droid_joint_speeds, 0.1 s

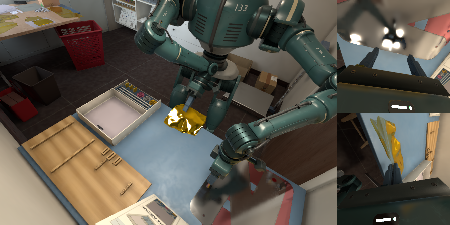R joints 85 -9 -127 122 -136 101 62, 307 -2 836, 67 -12 -73, 72 -13 68, 2. L joints 82 37 -102 82 86 -73 -56, 517 207 829, -1 1 -100, 98 -22 -1, 80. Torso joints 395. Base. Camera 820 120 1371, -63 -25 -74, -45 89 8

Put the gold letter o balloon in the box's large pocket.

[0.42, 0.46, 0.44, 0.18, 0.40, -0.32, -0.52, 0.95, 0.00, 0.00, 0.00, 0.00, 0.00, 0.00, 0.00, 0.28, -0.001, 0.000, 0.000, 0.00]
